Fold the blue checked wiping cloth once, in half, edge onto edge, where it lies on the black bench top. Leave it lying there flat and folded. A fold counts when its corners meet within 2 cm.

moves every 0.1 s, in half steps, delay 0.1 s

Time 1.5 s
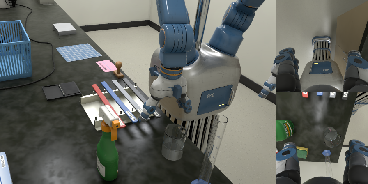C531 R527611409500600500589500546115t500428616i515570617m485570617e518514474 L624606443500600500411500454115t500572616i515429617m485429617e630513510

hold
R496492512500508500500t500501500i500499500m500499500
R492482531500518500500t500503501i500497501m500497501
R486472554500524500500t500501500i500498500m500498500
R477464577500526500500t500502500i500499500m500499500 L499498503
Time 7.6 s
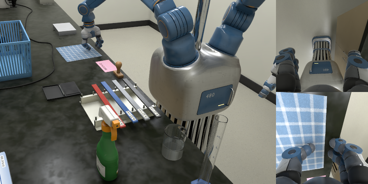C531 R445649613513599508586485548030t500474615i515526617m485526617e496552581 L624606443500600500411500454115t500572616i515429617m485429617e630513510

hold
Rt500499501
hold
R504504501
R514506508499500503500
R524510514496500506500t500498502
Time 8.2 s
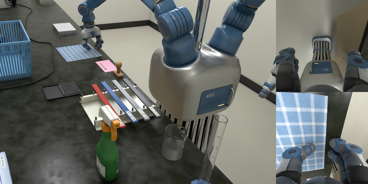C531 R445649613513599508586485548029t500474615i515526617m485526617e496551582 L624606443500600500411500454115t500572616i515429617m485429617e630513510

R532510518493500509500
R534510517493500509500
R532512518495500508500
R531512516493500511500t500498501
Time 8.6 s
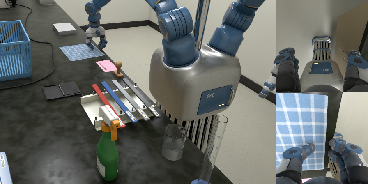C531 R451649617505600503587494549030t500473616i515526617m485526617e504550586 L624606443500600500411500454115t500572616i515429617m485429617e630513510

R526516512489500517500
R518518508485500523500
R515520507482500528500
R513520506482500528500t500501500
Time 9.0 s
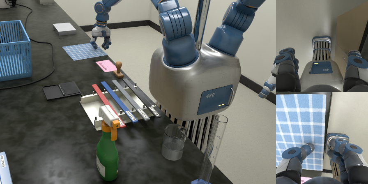C531 R456650619491599496587510549033t500471617i515526617m485526617e515551591 L624606443500600500411500454115t500572616i515429617m485429617e630513510

R511518507482500528500
R510518505482500528500t500504499e558540524
R510516505485500529500t500505499e549536518
R510514503485500529500t500506498e545532513
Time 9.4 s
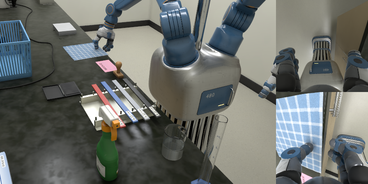C531 R458653621466592481580539545034t500469617i515526617m485526617e533560599 L624606443500600500411500454115t500572616i515429617m485429617e630513510

R508514504482500528500e524526508
R508512504482500528500t500506498e504516505
R506512504483500530500e491514503
R503510503485500529500t500505498e485512501
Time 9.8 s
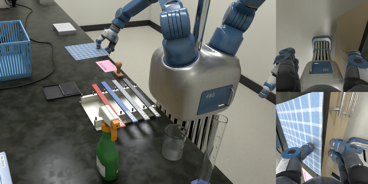C531 R459655621449581471571559539032t500471616i515526617m485526617e536564600 L624606443500600500411500454115t500572616i515429617m485429617e630513510

R499500503492500518500t500505498e484500497
R494492502t500503499
R489490504t500502499i500498499m500498499
R486492507t500500501i500498500m500498500
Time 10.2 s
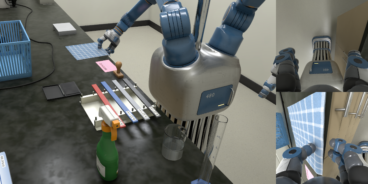C531 R459655622438571465562571534028t500475615i515526617m485526617e533564600 L624606443500600500411500454115t500572616i515429617m485429617e630513510

R486496509t500499501i500499500m500499500
R489498510t500501500i500499500m500499500
R495498508t500503500i500496500m500496500
R502496506t500504500i500493500m500493500
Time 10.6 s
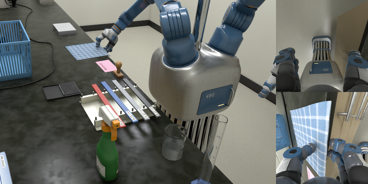C531 R456654623439571465562571534027t500475616i515525617m485525617e531565599 L624606443500600500411500454115t500572616i515429617m485429617e630513510

R505496502i500491500m500491500
R505496502t500504500i500495500m500495500
R507494502t500504500i500495500m500495500
R508492504t500504500i500495500m500495500
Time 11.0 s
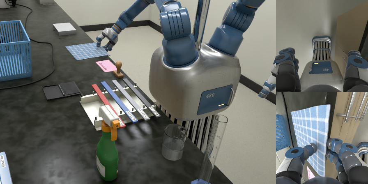C531 R457653624439571466562570534017t500479616i515518617m485518617e531565599 L624606443500600500411500454115t500572616i515429617m485429617e630513510

R503492503t500504500i500495500m500495500
R501494502t500504501i500493503m500493503
R500496500t500504500i500493502m500493502
R499494498502500499500t500505500i500493500m500493500
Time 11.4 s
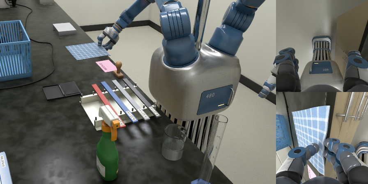C531 R458651625439571466562571534008t500483616i515514619m485514619e532564599 L624606443500600500411500454115t500572616i515429617m485429617e630513510

R497492499508500486500t500506500i500493498m500493498
R497490497514500474500t500505500i500494498m500494498
R494490496516500469500t500505500
R495492498518500468500t500506500
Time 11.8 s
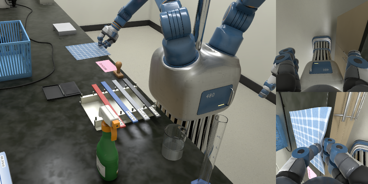C531 R458650624446578470569562538000t500488616i515508620m485508620e527557597 L624606443500600500411500454115t500572616i515429617m485429617e630513510

R495494498518500468500e443460467
R495494498518500468500t500506499
R494496496518500468500t500504499i500502501m500502501e445474467
R492496496518500468500t500505497i500499500m501499500
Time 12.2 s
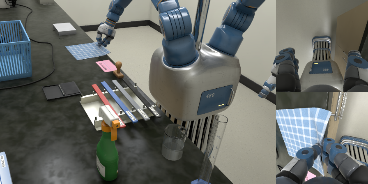C531 R457648624467593481581538545000t500492617i516508620m484507619e514548590 L624606443500600500411500454115t500572616i515429617m485429617e630513510

R492498496518500468500t500507495i499496498m501496498e445488465
R492496496518500468500t500508494i499494497m501494497
R494496496518500468500t500507495
R489496493518498468500
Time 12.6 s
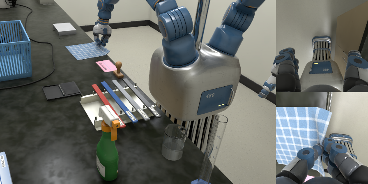C531 R455648623491599495587511548000t500494616i516508620m484508619e502545582 L624606443500600500411500454115t500572616i515429617m485429617e630513510

R489498493516500469500
R492498495517500470500
R495500498510500481500
R497500499504500494500
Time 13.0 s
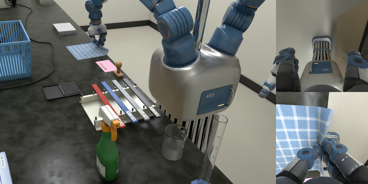C531 R453647622516598509586482548000t500494616i516508620m484508619e492548577 L624606443500600500411500454115t500572616i515429617m485429617e630513510

hold
hold
hold
hold
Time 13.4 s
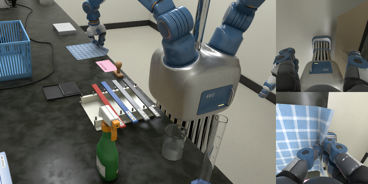C531 R453647622517598510586481548000t500494616i516508620m484508619e492548576 L624606443500600500411500454115t500572616i515429617m485429617e630513510

hold
hold
hold
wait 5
R492498496508500486500
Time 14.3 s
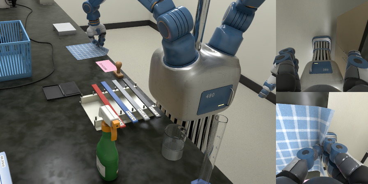C531 R453647622517598509586481548000t500494616i516508620m484508619e492548576 L624606443500600500411500454115t500572616i515429617m485429617e630513510

R486496492514500474500
R480494486513500476500
R476494486510500486500
R473494484501500497500e494514500
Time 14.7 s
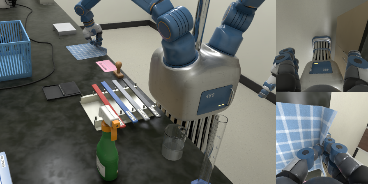C531 R449646619531594517582465546000t500494616i516508620m484508619e487552574 L624606443500600500411500454115t500572616i515429617m485429617e630513510

R470494481495500508500e509506514
R463494480492500514500e512504515
R454496474492500514500e508508510
R450498469495500510500e501518508 L500500500
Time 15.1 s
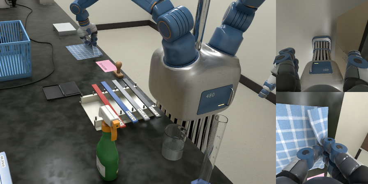C531 R442645615525596514584471547000t500494616i516508620m484508619e487554575 L624606443500600500411500454115t500572616i515429617m485429617e630513510

R448500468496500506500e494528502
R448500468498500501500e478538493
R448502470501500497500
R452508473504500494500
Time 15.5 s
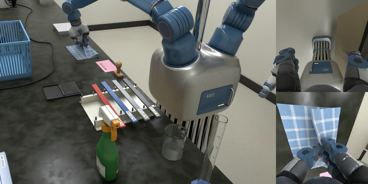C531 R430645608522597512584475547000t500494616i516508620m484508619e485561575 L624606443500600500411500454115t500572616i515429617m485429617e630513510

R457510475507500491500
R462512478507500489500
R470512481505500492500
R483508489
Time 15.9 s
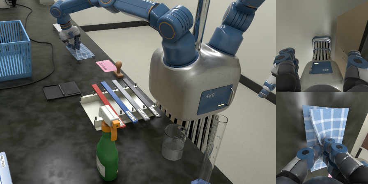C531 R421647603529594516583467546000t500494616i516508620m484508619e475573567 L624606443500600500411500454115t500572616i515429617m485429617e630513510

hold
hold
hold
hold
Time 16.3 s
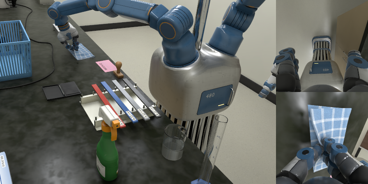C531 R420648602530594517582466546000t500494616i516508620m484508619e472577564 L624606443500600500411500454115t500572616i515429617m485429617e630513510

hold
R500500500
hold
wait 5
Rt500506496
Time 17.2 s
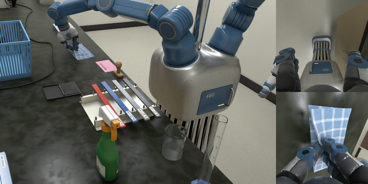C531 R420648602529594517582466546000t500494616i516508620m484507619e472577564 L624606443500600500411500454115t500572616i515429617m485429617e630513510

Rt500501498i499498499m501499499
Rt500493500i499504499m501504499
Rt500489500i499505497m501509498
Rt500486502i499509498m501509499
Rt500490500i499509499m501512501
Rt500496500i500507500m500506500
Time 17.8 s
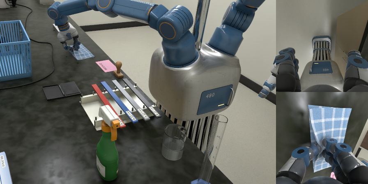C531 R420648602529594517582466546002t500486616i516510617m484511617e472577564 L624606443500600500411500454115t500572616i515429617m485429617e630513510

Rm500502500
R498500501498500501500t500499500i500503500m500502499
R495498498491500512500
R492498495487500524500t500497500i500503501m500503500
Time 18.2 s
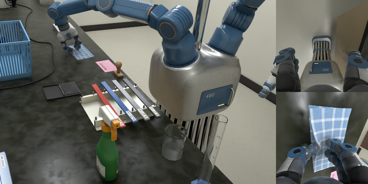C531 R419648602528595515583468546013t500481616i515517617m485517617e474575565 L624606443500600500411500454115t500572616i515429617m485429617e630513510

R490496495486500526500
R486498490486500524500t500497500i500504500m500503500
R480500486487500524500t500496500i500504500m500504500
R478498487487500524500t500497500m500503500
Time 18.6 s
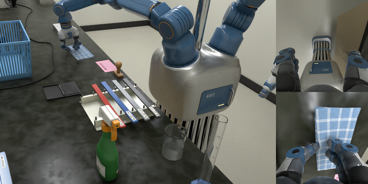C531 R417647601512599506587487548018t500479616i515519618m485519617e479568571 L624606443500600500411500454115t500572616i515429617m485429617e630513510

R479496489490500519500t500497500i500503500m500503500
R479494489492500514500t500497500i500503500m500503500
R481490488t500497500i500503500m500503500
R481478490i500503500m500503500
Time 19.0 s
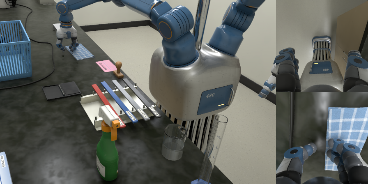C531 R412647598498600499587503549024t500476616i515523617m485523617e482566574 L624606443500600500411500454115t500572616i515429617m485429617e630513510

R486458492t500498500
R494442496
R503428501501500496500
R508424504502500493500
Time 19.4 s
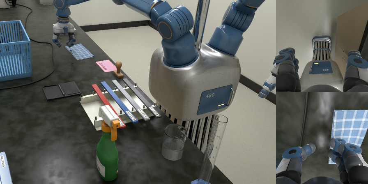C531 R409638596497600499587503549029t500473616i515525617m485525617e481563572 L624606443500600500411500454115t500572616i515429617m485429617e630513510

R511430507503500497500
R514444508
R508468505
R503490501499500498500
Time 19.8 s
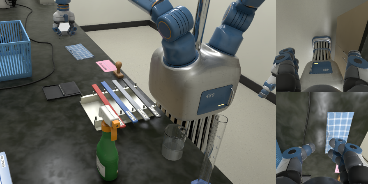C531 R412622598499600500587500549030t500473616i515525617m485525617e483554571 L624606443500600500411500454115t500572616i515429617m485429617e630513510

hold
hold
hold
hold
